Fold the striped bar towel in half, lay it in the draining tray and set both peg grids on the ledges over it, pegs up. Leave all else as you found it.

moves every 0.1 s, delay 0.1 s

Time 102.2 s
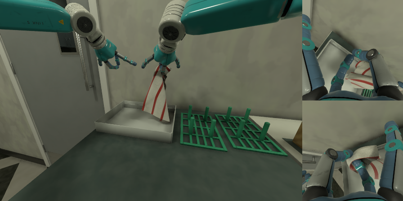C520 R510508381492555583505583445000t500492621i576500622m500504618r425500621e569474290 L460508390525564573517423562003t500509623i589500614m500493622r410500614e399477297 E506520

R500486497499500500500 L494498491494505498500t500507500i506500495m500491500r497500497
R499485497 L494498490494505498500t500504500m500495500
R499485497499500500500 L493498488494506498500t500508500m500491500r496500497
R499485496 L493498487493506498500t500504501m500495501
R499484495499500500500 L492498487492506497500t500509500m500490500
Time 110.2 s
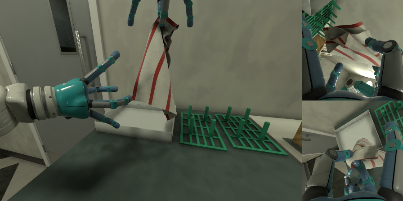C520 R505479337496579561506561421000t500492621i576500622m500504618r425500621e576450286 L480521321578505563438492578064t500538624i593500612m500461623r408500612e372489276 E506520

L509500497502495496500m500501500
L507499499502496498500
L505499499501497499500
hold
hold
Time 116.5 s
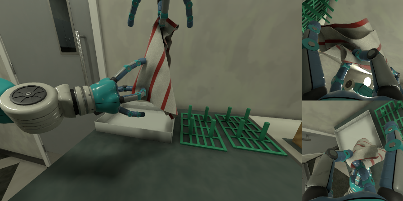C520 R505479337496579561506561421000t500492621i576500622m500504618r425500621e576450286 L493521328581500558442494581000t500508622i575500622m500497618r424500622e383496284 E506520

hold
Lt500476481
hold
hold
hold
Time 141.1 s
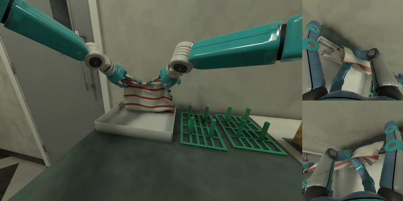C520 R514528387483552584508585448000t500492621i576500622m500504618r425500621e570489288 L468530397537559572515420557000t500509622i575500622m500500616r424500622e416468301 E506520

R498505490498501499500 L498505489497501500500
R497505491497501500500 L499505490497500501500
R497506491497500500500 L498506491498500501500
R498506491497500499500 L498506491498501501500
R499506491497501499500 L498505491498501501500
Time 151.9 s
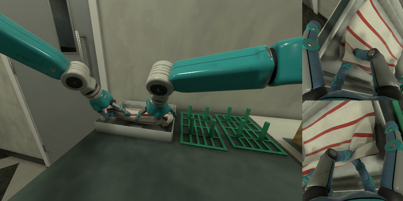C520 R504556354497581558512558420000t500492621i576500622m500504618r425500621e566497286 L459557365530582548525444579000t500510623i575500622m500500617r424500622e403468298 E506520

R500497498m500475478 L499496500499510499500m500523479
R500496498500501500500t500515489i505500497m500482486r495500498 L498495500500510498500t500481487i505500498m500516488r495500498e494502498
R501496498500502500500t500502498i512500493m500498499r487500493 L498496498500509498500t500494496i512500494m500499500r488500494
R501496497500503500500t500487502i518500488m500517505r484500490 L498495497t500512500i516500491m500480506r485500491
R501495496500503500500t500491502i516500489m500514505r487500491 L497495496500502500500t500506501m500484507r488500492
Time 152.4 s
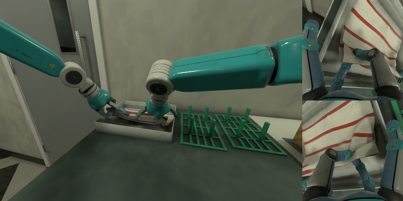C520 R504555354498581558510558419000t500491621i580500620m500504618r420500619e567497286 L458556365538582543535444575000t500510623i580500620m500499617r419500620e401469297 E506520

R502494494500502500500t500484502m500521504r489500492 L496494496t500515501i509500493m500476506r491500493
R502494492500502500500t500495501i505500496m500508502 L495494494t500505501i506500495m500491502r493500494
R501493489500502500500t500494500m500508500 L493492491500499500500t500508500i505500496m500491500
R501491486500502500500t500497500m500504500 L492490489500498500500t500503500m500497500
R501489485500503500500t500496500m500504500 L493489487500498500500t500504500m500496500
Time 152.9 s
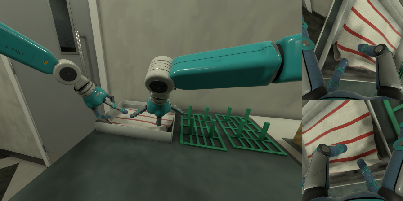C520 R505553351500581558507558419032t500477623i596500609m500523623r403500608e568496286 L456553363539582542536444575032t500522623i595500610m500477623r405500609e397466295 E506520

R500488484500503500500t500496500m500504500 L493487486499498500500t500503500m500496500
R500485482499503500500 L492483485499497501500t500504500m500496500
R502482481498503501500t500496500m500504500 L491480484499496502500
R505477480497503502500t500496500m500504500 L493476483499496503500t500505500m500496500
R506474480496503502500t500496500m500505500 L495473484498497503500m500496500
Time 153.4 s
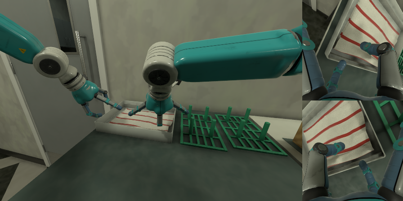C520 R506546342503582557502557418043t500471623i596500609m500528623r403500608e572494287 L451546356536583543533446577043t500528623i596500609m500472623r404500608e394456291 E506520

R509473483495503502500t500496500m500505500 L496472486497498502500t500505500m500494500
R511474485495503502500t500496500m500504500 L496473489496500502500t500503500m500496500
R513478488495503501500t500496500m500505500 L497477491t500504500m500495500
R512482491496503500500m500503500 L499481493498500501500t500503500
R507489495497502500500 L499488496
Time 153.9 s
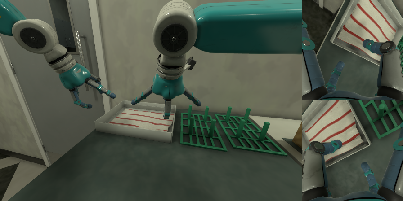C520 R511534333503587550495550414056t500465623i596500609m500535623r403500608e580488288 L449533349531586540533451581055t500534623i596500609m500466623r404500608e389447285 E506520

hold
hold
hold
hold
Lt500506502i497500502m500495501r503500503
Lt500516503i490500507m500483503r510500508
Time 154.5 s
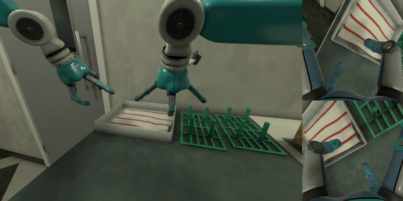C520 R513531332504588548494548412059t500464623i596500609m500536623r403500608e581487288 L449530348530587539533452581060t500536623i596500609m500463623r404500608e388445284 E506520

Lt500526501i483500511m500472501r518500512
Lt500529498i482500510m500470498r520500512
Li488500505m500479497r515500508
Lt500511498i495500501
hold
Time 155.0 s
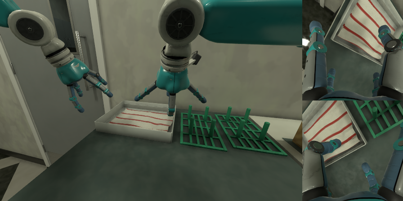C520 R513531332504588548494548412059t500464623i596500609m500536623r403500608e581487288 L449530348530587539533452581126t500570624i572500625m500430624r425500622e388445285 E506520

hold
Rm500501500
Rt500494502i497500503m500506502r504500503
Rt500484503i490500508m500517503r511500508
Rt500474502i482500512m500528501r518500512
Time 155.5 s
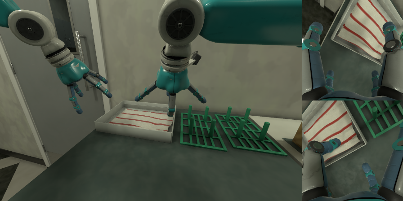C520 R513531332503588548494548412066t500460624i595500610m500540624r406500610e581487288 L449530348530587539533452581126t500573623i572500623m500428623r427500623e388445285 E506520

Rt500471498i480500511m500529498r519500511
Ri485500508m500521497r514500508
Rt500488497
hold
Rt500499500
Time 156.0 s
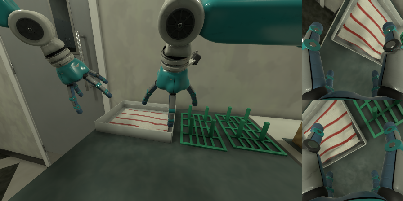C520 R513531332503588548494548412126t500427623i574500623m500572623r426500623e581487288 L449530348530587539533452581126t500573623i572500623m500428623r427500623e388445285 E506520

R501498499t500502500i498500500m500499500r502500500 L501498499t500499501i498500501m500502501r502500501
R505497499m500499500 L504498499499500500500t500499500i499500500m500501500r501500500
R511497498499501501500t500503500i497500500m500497500r503500500 L509498499499499500500t500497500i498500500m500502500r503500500
R519497497498502502500t500507502i491500503m500490503r510500503 L515498499498497500500t500494502i491500503m500509503r509500503
R524497496497503503500t500503500i498500500m500498500r503500500 L519498498498497499500t500498500i497500500m500502500r502500500
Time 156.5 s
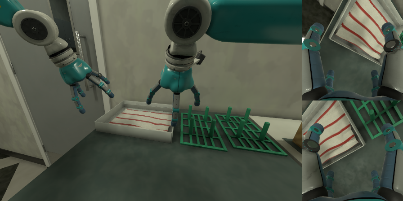C520 R516531332503588547492547412126t500430623i570500624m500570624r430500623e583487287 L451531348530587539532453582126t500571624i570500623m500430624r430500624e390445285 E506520

R530497496496504503500t500504502i494500502m500494502r506500502 L523499498497496499500t500497501i494500502m500505502r505500502e519496510
R534497497495504503500t500513503i480500503m500480503r519500503 L527499497497495499500t500488502i482500503m500518503r519500503
R539497496495504504500t500502499i499500498m500499498r501500498 L532499497497495499500t500498498i499500498m500501498r501500498
R542498495494505504500t500503497i500500497m500500497r501500497 L535500497496494499500t500497498i499500497m500501497r501500497
R543499495494505504500t500500498i507500498m500507498r493500498 L536499496496494499500t500502498i506500497m500494497r494500497
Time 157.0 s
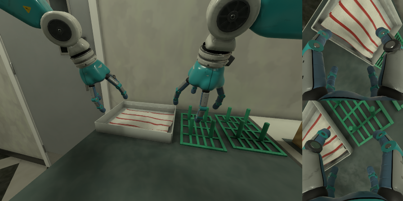C520 R534531330500592539483539409104t500439625i558500626m500557626r442500626e599487282 L466532347528589536523457587108t500562625i558500625m500441626r441500626e400444291 E506520

R542499496494505504500t500509501i487500501m500487501r513500501 L537499494496494499500t500495499i499500498m500502498r500500498
R542497496494505504500t500504500i495500499m500495499r504500499 L537499495496494499500i496500499r503500499e532500509
R540495497495505504500t500507499i493500498m500493498r508500498 L537499497496495499500t500491500i492500500m500507500r508500500
R538496498496504504500t500507499i495500498m500495498r505500498 L535499498497495499500t500496500r505500500
R535500498496504503500t500505500i493500500m500493500r508500500 L533499497497495499500t500494500i494500500m500508500r508500500
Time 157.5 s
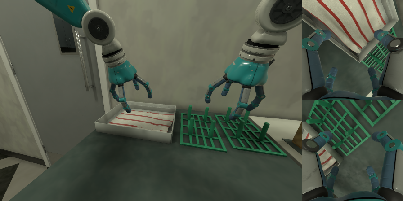C520 R557531328496595529472527408092t500447624i553500623m500552623r448500623e616486272 L486532346526591532513464592099t500556623i556500623m500443623r443500623e417445297 E506520

R533500499496503502500t500497500i498500500m500498500r503500500 L532499497497496499500t500493500i495500500m500509500r505500500
R532499499496503502500t500504500i492500500m500492500r508500500 L532500498498497499500t500493500i492500500r508500500
R530498500497502502500t500509500i490500500m500495500r505500500 L531500498498497499500t500493500i495500500r505500500
R529499501498502501500t500511500i488500500m500492500r508500500 L530500498498497499500t500494500i492500500m500508500r508500500
R525498502499501501500t500509500i495500500r505500500 L529500499499497499500t500494500i495500500m500505500r505500500
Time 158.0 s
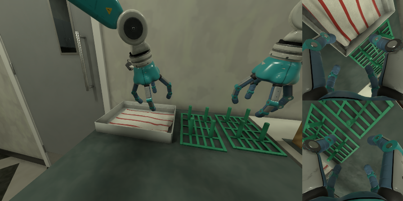C520 R574531328493597523466520408075t500455624i542500623m500544623r457500623e626485263 L503533345526592529506469595080t500546623i547500623m500453623r452500623e431449299 E506520

R522498503i495500500m500495500r505500500 L529501499499498500500t500494500i492500500m500508500r508500500
R521500504t500506500i496500500m500495500r505500500 L528501498499499500500i495500500r506500500
R520503505t500506500i496500500m500495500r505500500 L526503498t500495500i495500500m500505500r505500500
R519505505t500503499i498500499r503500499 L525504498t500495500i495500500m500505500r505500500
R518507505t500508498i488500497m500488498r511500498 L524505497t500495500i495500500m500506500r505500500
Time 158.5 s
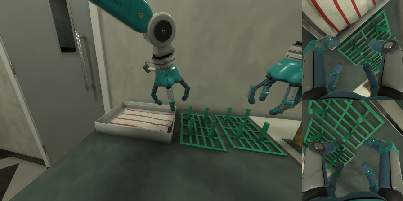C520 R586532331493597523466519408058t500465624i535500623m500537623r464500623e630484259 L518535345525593528503471596063t500538623i539500623m500461623r461500623e445454299 E506520

R517509504t500501500i498500500m500497500r503500500 L523508498t500496500i495500500r505500500
R515510504t500504499i495500499m500495498r505500499 L522511500t500493498i491500498m500509497r509500498
R514511504t500498501i504500501m500502501r498500501 L520512500t500498500i497500500m500502500r503500500
R513512504t500499501i502500501 L519513499t500495499i493500499m500507499r507500499
R510511505t500499501m500502501 L517511499t500501501i501500501m500498501r499500501
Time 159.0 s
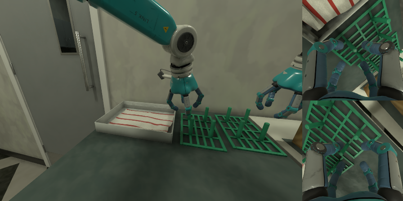C520 R595538334493597522466519408049t500468623i530500622m500531623r469500623e631486257 L530541345525593528503471596049t500531623i531500622m500469623r469500623e457463297 E506520

R508510505 L514510499
R506509503 L511508500
R504507502r501500500 L509507500m500499500r499500500
R503505502 L507504500
R501503501 L504502500
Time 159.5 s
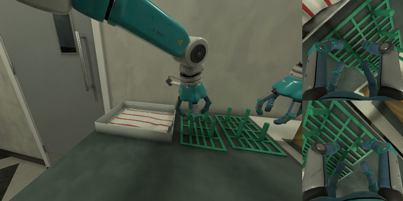C520 R598544336493597523466519408050t500468624i532500623m500532623r468500623e630489257 L537546345525593528503471596050t500532623i531500623m500468623r468500623e465471295 E506520

L501501500
hold
R500498499
hold
Lt500499500i499500500r501500500
L500500498
L500502498
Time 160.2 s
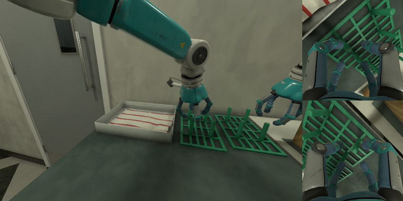C520 R599545337493597523466519408050t500468624i532500623m500532623r469500623e630490257 L538547345525593528503470595050t500531623i531500623m500468623r469500623e466473294 E506520

L499505498t500495499i494500499m500506499r506500499
L499507499t500497500i497500500m500503500r503500500
L500509499t500495499i494500499m500506499r506500499
L500509499t500490497i486500496m500513496r513500496
L499508499t500498500i498500500m500502500r502500500
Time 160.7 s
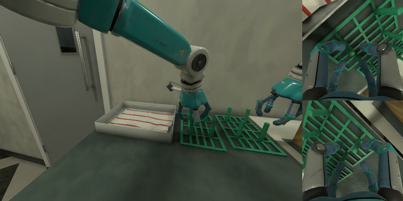C520 R599545337493597523466519408050t500468624i532500623m500532623r469500623e630490257 L537551345525593528503471595040t500526623i526500623m500473622r474500622e467475294 E506520

L499508499t500495499i493500498m500506498r506500498
L499508499t500504502i505500502m500496502r495500502
L499508499t500502501i503500502r497500502
L499506500t500503501i505500502m500497502
L499504500i502500501
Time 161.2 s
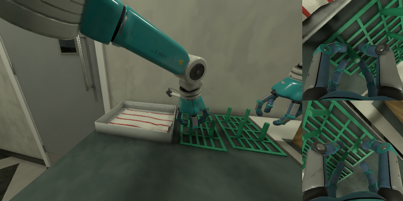C520 R599545337493597523466519408050t500468624i532500623m500532623r469500623e630490257 L537556345525593528503471596035t500524623i523500623m500476622r476500623e467479293 E506520

hold
L500500499
Lt500496500i495500500m500504500r504500500
Lm500505500r505500500
Lt500495500i494500500r505500500
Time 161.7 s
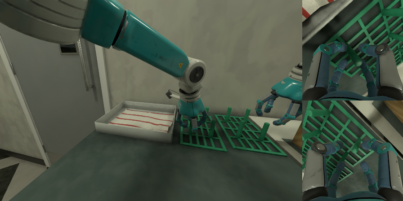C520 R599545337493597523466519408050t500468624i532500623m500532623r469500623e630490257 L537558345525593528503470595033t500523623i523500623m500477623r477500623e467480293 E506520

Li498500500
Lt500493497i489500495m500510496r511500495
Lt500498500i499500500m500503500r502500500
Lt500495498i491500497m500507497r508500497
Lt500489494i483500490m500516491r517500491
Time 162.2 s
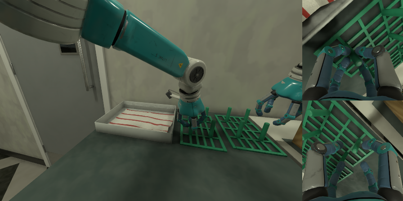C520 R599545337493597523466519408050t500468624i532500623m500532623r469500623e630490257 L537558345525593528503470595019t500516622i515500622m500484622r485500622e467480293 E506520

Lt500479487i470500479m500529480r529500479
Lt500484490i476500483m500521486r524500483
Lt500486492i478500486m500518489r521500486
Lt500486491i478500485m500518488r522500485
Lt500485490i477500484m500519487
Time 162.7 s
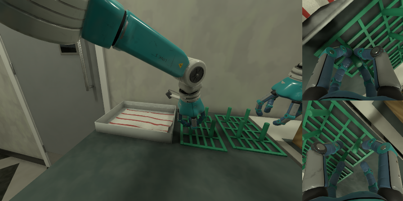C520 R599545337493597523466519408050t500468624i532500623m500532623r469500623e630490257 L537558345525593528503471596009t500513620i511500620m500490619r489500620e468480293 E506520

Lt500484490i476500483r523500483
Lm500520486r524500483
Li475500482m500521485r524500482
Lt500483489r525500481
Li474500481m500522484r526500481
L500497499t500482488i473500480m500523483r526500480
L500496499i473500479r527500479
L499494499t500481487i472500478m500524482
L499493500m500525481r528500478
L500491500t500480486i471500477r528500477
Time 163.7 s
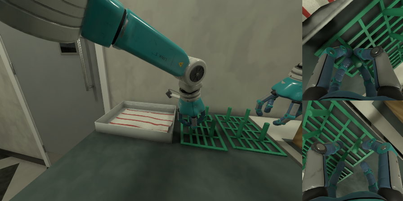C520 R599545337493597523466519408050t500468624i532500623m500532623r469500623e630490257 L537557345525593528503471596009t500512620i511500620m500490619r489500620e467480293 E506520

L501490500i471501476m500526480r529501476
L500488500i470501475m500526479
L499488500
L500489499
L500489498
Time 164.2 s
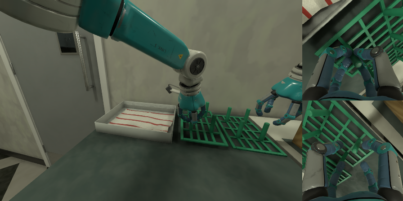C520 R599545337493597523466519408050t500468624i532500623m500532623r469500623e630490257 L537552345525593528503471596009t500512620i511500620m500490619r489500620e466476294 E506520

L500489498
L499490499
L499492499
L500492499
L500493499
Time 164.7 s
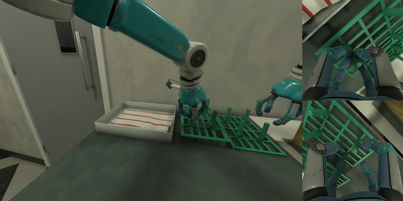C520 R599545337493597523466519408050t500468624i532500623m500532623r469500623e630490257 L537548345525593528503471596009t500512620i511500620m500490619r489500620e465473294 E506520

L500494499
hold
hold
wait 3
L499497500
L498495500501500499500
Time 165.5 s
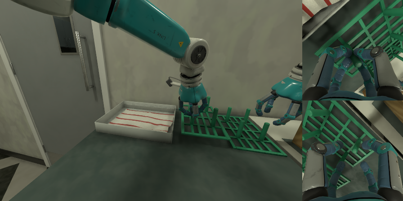C520 R599545337493597523466519408050t500468624i532500623m500532623r469500623e630490257 L537546345525593528503471596009t500512620i511500620m500490619r489500620e465472294 E506520

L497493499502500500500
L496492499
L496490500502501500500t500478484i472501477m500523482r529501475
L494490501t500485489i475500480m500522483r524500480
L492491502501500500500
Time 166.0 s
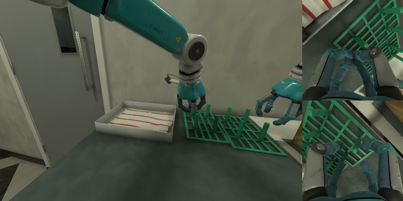C520 R599545337493597523466519408050t500468624i532500623m500532623r469500623e630490257 L535543345525592530504468595000t500506617i505500617m500495616r494500617e462467296 E506520

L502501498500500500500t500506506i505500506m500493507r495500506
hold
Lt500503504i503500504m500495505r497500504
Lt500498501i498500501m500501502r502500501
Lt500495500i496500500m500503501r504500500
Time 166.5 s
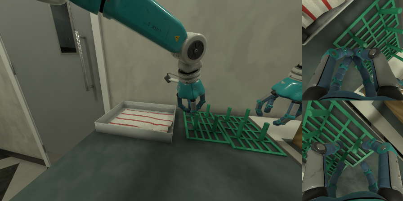C520 R599545337493597523466519408050t500468624i532500623m500532623r469500623e630490257 L535543345525592530504468595009t500511623i510500623m500490622r490500623e463468296 E506520

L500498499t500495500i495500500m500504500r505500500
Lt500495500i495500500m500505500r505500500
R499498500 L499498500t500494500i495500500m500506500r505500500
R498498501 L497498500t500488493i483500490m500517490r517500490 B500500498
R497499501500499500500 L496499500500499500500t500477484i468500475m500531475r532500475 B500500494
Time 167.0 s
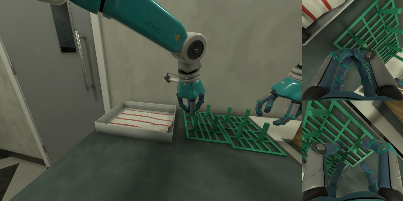C520 R598544337493597523466519408050t500468624i532500623m500532623r469500623e629490258 L535543345525592530504468595002t500507625i507500625m500492625r493500625e462468296 E506520

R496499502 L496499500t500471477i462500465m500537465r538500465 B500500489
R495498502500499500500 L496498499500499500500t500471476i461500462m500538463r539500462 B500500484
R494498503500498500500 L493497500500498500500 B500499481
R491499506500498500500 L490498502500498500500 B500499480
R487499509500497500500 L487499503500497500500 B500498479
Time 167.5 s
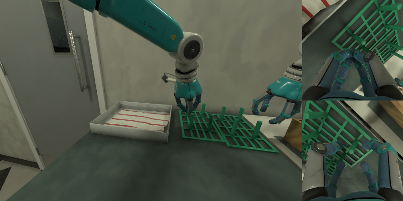C520 R596545338492597522468519407050t500468624i532500623m500532623r469500623e628490259 L532543346525592530502468595000t500505623i505500624m500495623r495500624e461467296 E506520

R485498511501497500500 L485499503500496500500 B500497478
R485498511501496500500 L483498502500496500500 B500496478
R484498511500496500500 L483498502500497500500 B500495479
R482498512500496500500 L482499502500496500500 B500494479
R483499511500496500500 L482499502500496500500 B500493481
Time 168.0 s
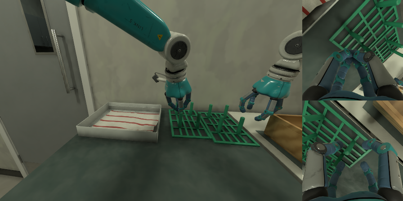C520 R587544345491597522474519405050t500468624i532500623m500532623r469500623e620491266 L523543348523592532495468595000t500505623i505500624m500495623r495500624e454462299 E506520

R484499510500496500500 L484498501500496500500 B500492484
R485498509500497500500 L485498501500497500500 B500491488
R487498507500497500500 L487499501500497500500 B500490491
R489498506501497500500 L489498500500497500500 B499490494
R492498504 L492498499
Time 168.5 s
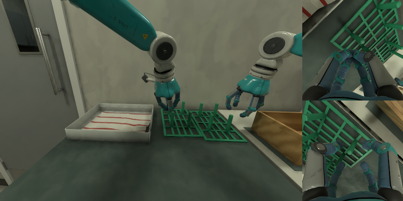C520 R580545350489597521480518404050t500468624i532500623m500532623r469500623e614492272 L516543349521592533489468594000t500505623i505500624m500495623r495500624e449460299 E506520

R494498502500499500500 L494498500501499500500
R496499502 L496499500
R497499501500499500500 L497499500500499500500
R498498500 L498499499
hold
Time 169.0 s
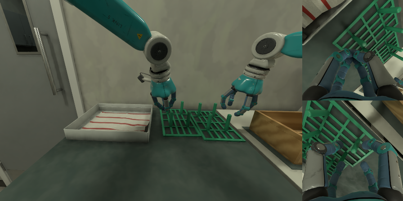C520 R577545352489597521482519403050t500468624i532500623m500532623r469500623e612492274 L513543349520592534487468594000t500505623i505500624m500495623r495500624e447458299 E506520

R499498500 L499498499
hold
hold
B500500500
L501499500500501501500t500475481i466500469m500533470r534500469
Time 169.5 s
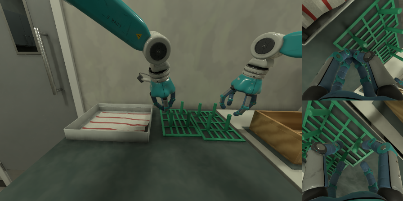C520 R577545352489597521483519403050t500468624i532500623m500532623r469500623e611492274 L512543349520592534487468594000t500505623i505500624m500495623r495500624e447458300 E506520

L501499501500503501500t500486490i479500484m500520485r521500484
L501500502501505502500t500507498i505500497m500495497r495500497
L502500502501507503500t500504500i503500500m500497500r497500500
L504500503501509503500t500510500i511500500m500490500r489500500
L505500504501511503500t500505501i506500501m500495501r494500501
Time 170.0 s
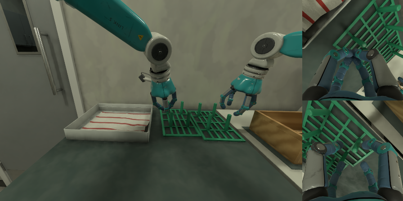C520 R577544352489597521483519403050t500468624i532500623m500532623r469500623e611492274 L513544350519592533494467594005t500509622i508500622m500491622r492500622e447460300 E506520

L505501505501512504500t500511500i513500500m500488500r487500500
L505500505501512505500t500503500i504500500m500496500r496500500
L506500504501512505500t500509500i510500500m500489500r490500500
L505501504502512505500t500503500i504500500m500496500r496500500
L505500506502512504500t500509500i509500500m500491500r491500500
